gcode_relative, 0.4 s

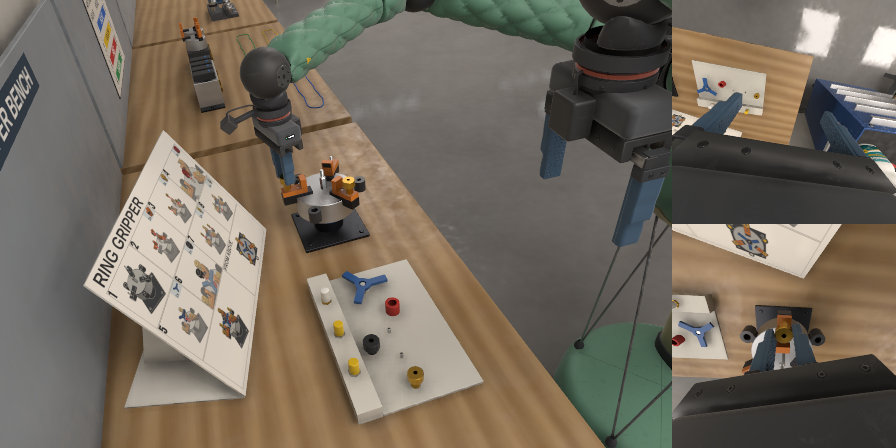R 907 -225 153, 0 0 -100, 32 -95 0, 24. L 655 301 376, 0 0 -100, 0 100 0, 110. Camera 964 657 686, -13 -78 -61, -97 24 -10

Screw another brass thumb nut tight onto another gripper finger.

T1 G91 G1 X0.0 Y-0.1 Z0.0 A0.1 B0.0 C-47.9 S0.0
T2 G91 G1 X0.0 Y-0.1 Z0.0
